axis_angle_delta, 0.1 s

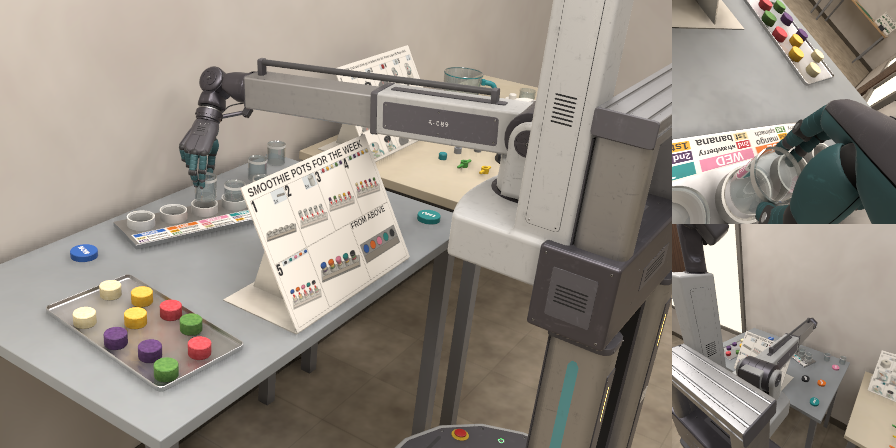R 778 218 104, 0 0 -100, -35 94 0, 46, tips 15 17 122, 23 79 123, 7 75 123, -8 29 64, -17 31 56. Base. Camera -559 1575 914, 51 -74 -44, -80 -59 6

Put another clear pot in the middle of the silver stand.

position: 0.1 0.1 -0.1; gripper: 3.1; thumb: 0.0 1.4 -0.2; index: 0.0 0.0 0.0; middle: 0.0 -1.3 -0.4; ring: 0.0 0.0 -0.1; little: 0.1 0.0 0.1
base: 0.0 0.0 0.0
